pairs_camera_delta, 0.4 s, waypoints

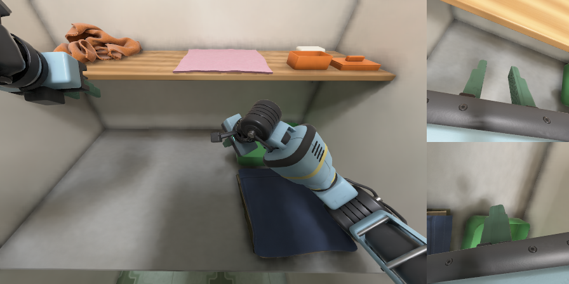R 47 5 532, -28 25 93, -47 -88 10, 0. L -291 -112 344, -12 -3 99, 99 -11 12, 35. Base. Head -3 42. Camera 1325, 0 -74 -67

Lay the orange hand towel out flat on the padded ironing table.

R: position x=+0 y=+0 z=+0 | L: position x=-41 y=-77 z=-21 rotation rx=+4.3 ry=+0.9 rz=+1.8 grip=-3 | head pan=-0.1 tilt=+0.0
